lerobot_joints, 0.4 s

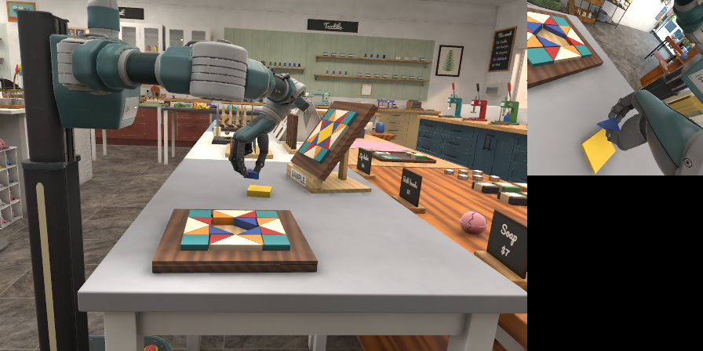R joints 89 34 -94 97 114 -113 -135, 429 -117 69, 0 1 -100, -93 -37 -1, 18, tips 15 30 124, 24 63 125, 6 63 125, -10 41 57, -22 41 51. Torso joints 658. Base. Camera 387 -1028 261, 8 97 -22, 100 -7 5
{"j1.pos": 88.9, "j2.pos": 33.9, "j3.pos": -93.9, "j4.pos": 96.7, "j5.pos": 113.6, "j6.pos": -112.7, "j7.pos": -134.9, "grip.pos": 18, "thumb_x.pos": 14.7, "thumb_y.pos": 30.2, "thumb_z.pos": 123.9, "index_x.pos": 23.7, "index_y.pos": 62.7, "index_z.pos": 125.3, "middle_x.pos": 5.9, "middle_y.pos": 62.7, "middle_z.pos": 125.1, "ring_x.pos": -9.7, "ring_y.pos": 41.4, "ring_z.pos": 56.9, "little_x.pos": -21.6, "little_y.pos": 41.5, "little_z.pos": 51.4, "t1.pos": 657.9, "forward.pos": 0.0, "left.pos": 0.0, "turn_left.pos": 0.0}

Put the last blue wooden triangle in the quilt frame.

{"j1.pos": 87.6, "j2.pos": 54.0, "j3.pos": -92.2, "j4.pos": 102.0, "j5.pos": 112.3, "j6.pos": -114.4, "j7.pos": -136.1, "grip.pos": 3, "thumb_x.pos": 16.0, "thumb_y.pos": 39.9, "thumb_z.pos": 121.5, "index_x.pos": 22.7, "index_y.pos": 57.3, "index_z.pos": 123.9, "middle_x.pos": 6.1, "middle_y.pos": 57.6, "middle_z.pos": 123.2, "ring_x.pos": -10.7, "ring_y.pos": 42.3, "ring_z.pos": 56.1, "little_x.pos": -21.2, "little_y.pos": 41.5, "little_z.pos": 51.2, "t1.pos": 657.9, "forward.pos": 0.0, "left.pos": -0.1, "turn_left.pos": 0.0}
